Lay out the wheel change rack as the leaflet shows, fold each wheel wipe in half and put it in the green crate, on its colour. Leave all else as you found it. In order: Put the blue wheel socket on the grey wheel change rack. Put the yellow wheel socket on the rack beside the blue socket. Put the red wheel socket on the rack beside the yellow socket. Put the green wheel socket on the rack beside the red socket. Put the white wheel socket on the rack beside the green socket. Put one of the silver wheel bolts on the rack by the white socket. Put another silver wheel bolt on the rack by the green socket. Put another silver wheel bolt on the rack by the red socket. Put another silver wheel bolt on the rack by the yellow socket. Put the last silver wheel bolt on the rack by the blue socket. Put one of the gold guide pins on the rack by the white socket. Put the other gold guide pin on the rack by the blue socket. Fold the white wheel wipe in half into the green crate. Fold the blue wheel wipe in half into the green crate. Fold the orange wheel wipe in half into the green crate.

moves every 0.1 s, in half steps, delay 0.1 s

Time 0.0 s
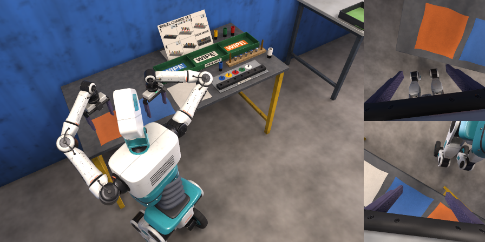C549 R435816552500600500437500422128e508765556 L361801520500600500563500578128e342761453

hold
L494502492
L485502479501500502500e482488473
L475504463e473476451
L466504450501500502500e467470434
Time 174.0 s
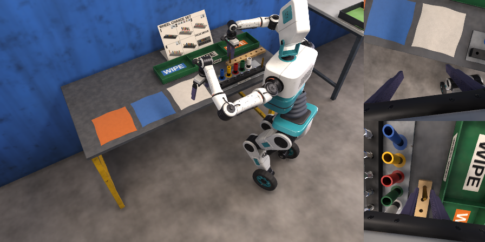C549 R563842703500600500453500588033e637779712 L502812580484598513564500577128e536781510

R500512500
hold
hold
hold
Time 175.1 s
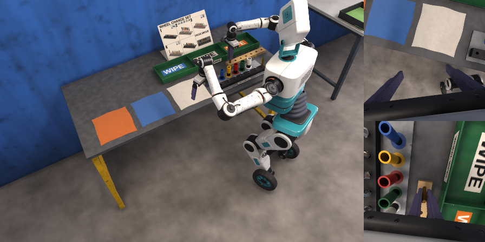C549 R563844703500600500453500588013e637780712 L502812580484598513564500577128e536781510

hold
R500492500
R498482501
R498470501
R501460502
R501442502
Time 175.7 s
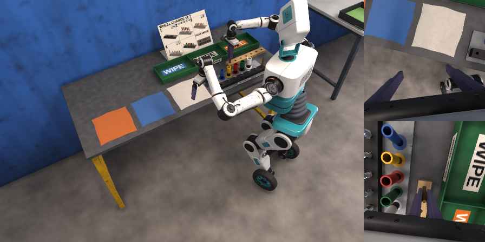C549 R563841703500600500453500588013e637778712 L502812580484598513564500577128e536781510

R500426500e497460486
R497420490e493456481
R493424477
R485448452
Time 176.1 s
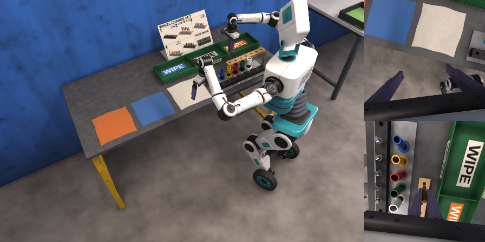C549 R563826703500600500453500588013e636771709 L502812580484598513564500577128e536782510

R476476431
R473490420
R471494416
R469496417
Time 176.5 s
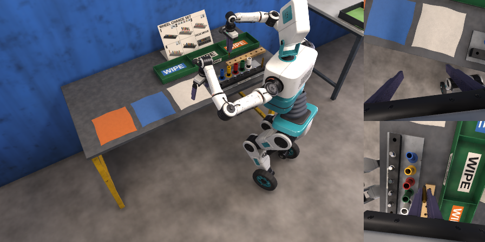C549 R558818689501600501453500588013e630766703 L502812580484598513564500577128e536782510

R469498417498500501500
R469500417
R469500417
R471498416
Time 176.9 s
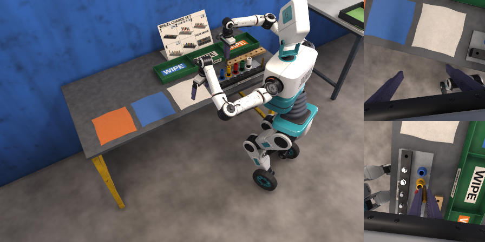C549 R551818670501600500453500588013e621765693 L502812580484598513564500577128e536782510

R473496415
R474498417
R474502421
R474514430
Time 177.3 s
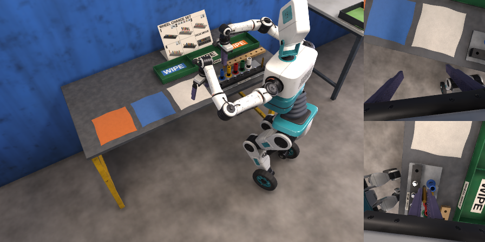C549 R545818651501600500453500588013e613765681 L502812580484598513564500577128e536781510

R477530442
R485544465
R493552486
R498550496
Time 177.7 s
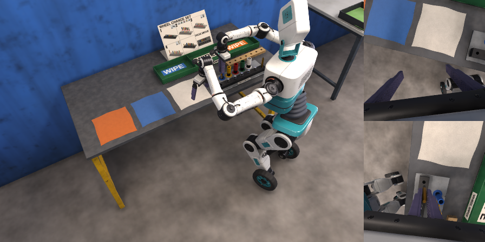C549 R541824639501600500453500588013e607768671 L502812580484598513564500577128e536782510

R500542500
R502530499
R501520497
R499510498
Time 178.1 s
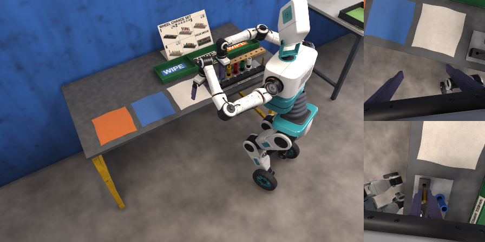C549 R540833638500600500453500588013e606772673 L502812580484598513564500577128e536782510

hold
hold
hold
R501502502
R501506502
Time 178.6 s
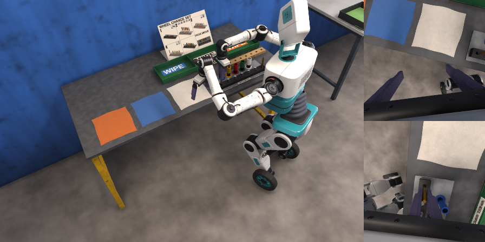C549 R540835638500600500453500588013e606773673 L502812580484598513564500577128e536782510

R501508502
R500510500
R500510500
R500508500
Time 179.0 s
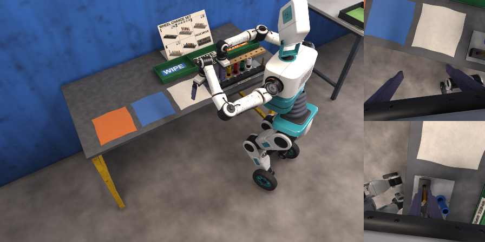C549 R540837638500600500453500588013e606774674 L502812580484598513564500577128e536782510

R500506500
R498506501
R499508503
R500510500
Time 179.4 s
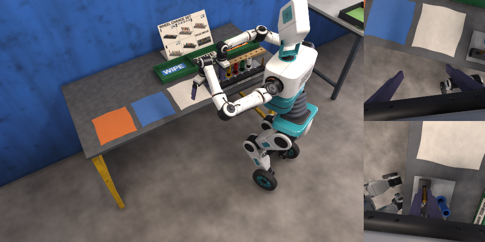C549 R540838638500600500453500588013e606775674 L502812580484598513564500577128e536782510

R500510500
R500508500
R500508500
R502510499
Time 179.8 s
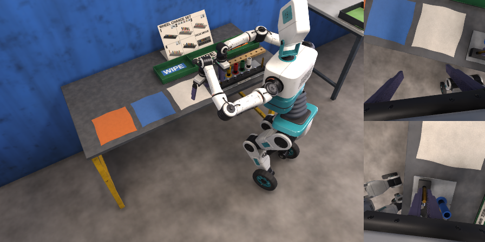C549 R540841638500600500453500588013e606776675 L502812580484598513564500577128e536782510

R502510499
R500506500
R501506502
R500506500
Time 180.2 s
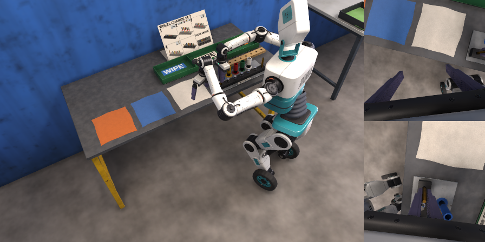C549 R540843638500600500453500588013e606777675 L502812580484598513564500577128e536782510

R500504500
R501506502
hold
hold
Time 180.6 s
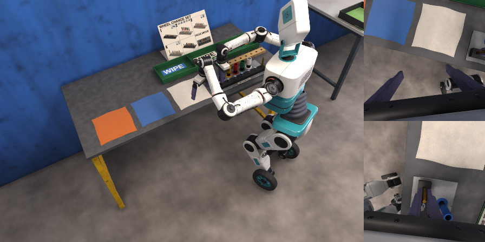C549 R540843638500600500453500588013e606777675 L502812580484598513564500577128e536781510

R500500500
hold
hold
hold
R500500500500500500520
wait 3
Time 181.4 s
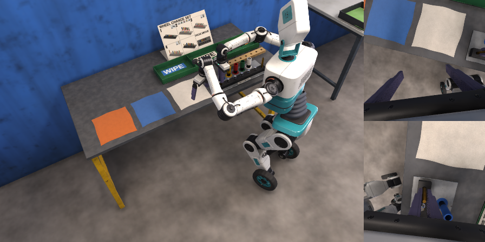C549 R540843638500600500453500588013e606777675 L502812580484598513564500577128e536782510

hold
hold
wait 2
R500492500 L500500500500494500500
R500482500 L500500500501486497494
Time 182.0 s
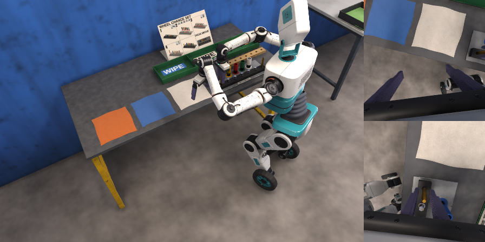C549 R540843638500600500453500588033e606777675 L502812580484598513563500577128e536782510

R502468499 L499502498500478496500
R501456497 L501502497500472496490
R497446499 L501502497500468496500
R497442499 L502502499500466496496
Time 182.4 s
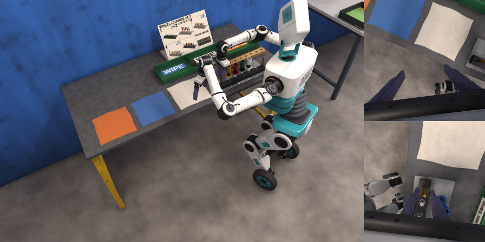C549 R540835638500600500453500588033e606774674 L502813580485598511548498588118e536781511

R501442497500498500500 L500502500500464496500
R505446497500496500505 L500502500500464496496
R517460489502488499500 L500502500502464495500
R529476478502480499511 L502502499502466495496
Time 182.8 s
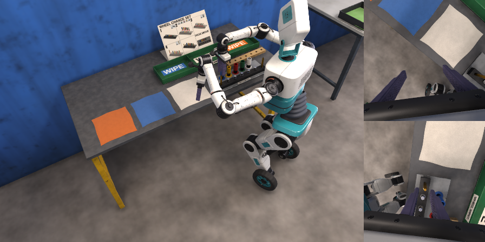C549 R541823638500600500451500587033e607768671 L502813580486599507522497597110e534780512

R538490474500476500500 L501502497500466496500
R540500473500474500504 L500502500500464496496
R534504474500476500500 L500502500499464494500
R528504477499480498500 L502502499501466493495
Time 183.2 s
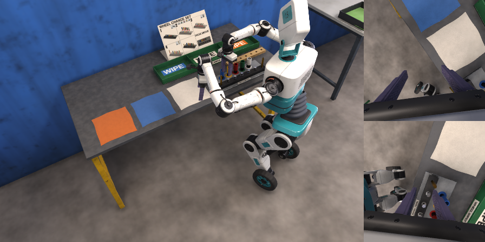C549 R549821632500600501435499576048e609765675 L502813580488599504494496600102e534780514

R522502482499486498500 L502502499502466495500e499492503
R517502489499490498500 L502502499500466496496e501490502
R508500494 L502502499500464496500
R504500498500498500505 L502502499500464496496
